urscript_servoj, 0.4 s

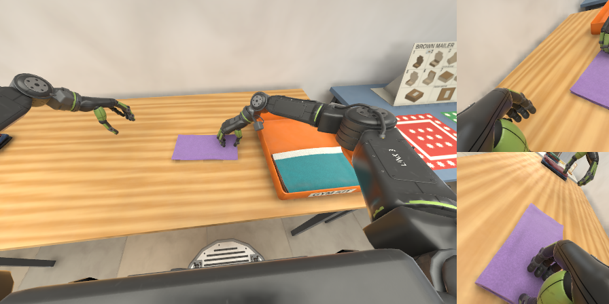R joints 82 27 -98 69 123 -53 -56, 535 -50 20, -7 5 -100, 10 99 4, 34, tips 15 22 124, 21 71 125, 4 71 125, -12 71 122, -28 74 109. L joints 88 61 -89 70 119 -58 -27, 572 355 133, -8 -22 -97, -85 52 -5, 62, tips 15 -9 125, 21 -85 126, 4 -85 125, -13 -86 122, -27 -84 110. Torso joints 364. Base. Head -5 52. Camera 97 -5 526, 61 -6 -79, -9 -100 0
servoj([1.4289, 0.4674, -1.7073, 1.1979, 2.1458, -0.9257, -0.9753]) # right
rq_move(165) # right
set_thumb([0.015, 0.022, 0.124]) # right
set_index([0.021, 0.071, 0.125]) # right
set_middle([0.004, 0.071, 0.125]) # right
set_ring([-0.012, 0.071, 0.122]) # right
set_little([-0.028, 0.074, 0.109]) # right
servoj([1.5415, 1.0655, -1.5464, 1.2142, 2.0706, -1.0172, -0.4728]) # left
rq_move(91) # left
set_thumb([0.015, -0.009, 0.125]) # left
set_index([0.021, -0.085, 0.126]) # left
set_middle([0.004, -0.085, 0.125]) # left
set_ring([-0.013, -0.086, 0.122]) # left
set_little([-0.027, -0.084, 0.110]) # left
set_torso([0.364])
set_base([0.000, 0.000, 0.0000])
set_head([-0.0887, 0.9061])

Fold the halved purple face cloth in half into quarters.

servoj([1.4240, 0.4667, -1.7083, 1.1955, 2.1455, -0.9242, -0.9788]) # right
rq_move(225) # right
set_thumb([0.017, 0.039, 0.120]) # right
set_index([0.020, 0.062, 0.123]) # right
set_middle([0.004, 0.065, 0.124]) # right
set_ring([-0.012, 0.065, 0.122]) # right
set_little([-0.028, 0.067, 0.109]) # right
set_thumb([0.015, -0.008, 0.125]) # left
set_index([0.021, -0.086, 0.126]) # left
set_little([-0.027, -0.088, 0.109]) # left
set_base([0.000, 0.000, 0.0002])
